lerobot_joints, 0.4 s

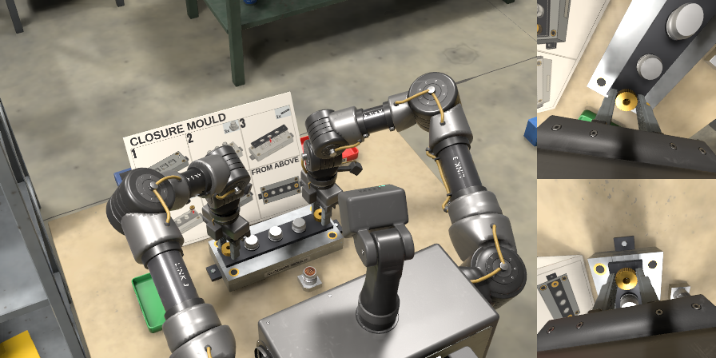R joints 110 20 -117 100 -67 15 -108, 533 -174 935, 0 0 -100, -100 -10 0, 32. L joints 110 5 -119 90 -63 20 104, 542 66 934, 0 0 -100, -95 -32 0, 33. Torso joints 701. Base. Camera -491 430 2299, 63 -29 -72, -44 -90 -3
{"right_j1.pos": 109.8, "right_j2.pos": 20.5, "right_j3.pos": -117.1, "right_j4.pos": 99.9, "right_j5.pos": -67.4, "right_j6.pos": 14.9, "right_j7.pos": -107.5, "right_grip.pos": 29, "left_j1.pos": 110.3, "left_j2.pos": 4.6, "left_j3.pos": -119.1, "left_j4.pos": 89.9, "left_j5.pos": -62.6, "left_j6.pos": 20.4, "left_j7.pos": 103.5, "left_grip.pos": 30, "t1.pos": 701.2, "forward.pos": 0.0, "left.pos": 0.0, "turn_left.pos": 0.0}

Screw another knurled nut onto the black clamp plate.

{"right_j1.pos": 107.4, "right_j2.pos": 21.3, "right_j3.pos": -113.5, "right_j4.pos": 99.1, "right_j5.pos": -70.8, "right_j6.pos": 13.4, "right_j7.pos": -54.0, "right_grip.pos": 0, "left_j1.pos": 114.5, "left_j2.pos": 2.0, "left_j3.pos": -127.8, "left_j4.pos": 91.1, "left_j5.pos": -52.7, "left_j6.pos": 23.9, "left_j7.pos": 52.0, "left_grip.pos": 0, "t1.pos": 702.8, "forward.pos": 0.1, "left.pos": 0.0, "turn_left.pos": 0.0}
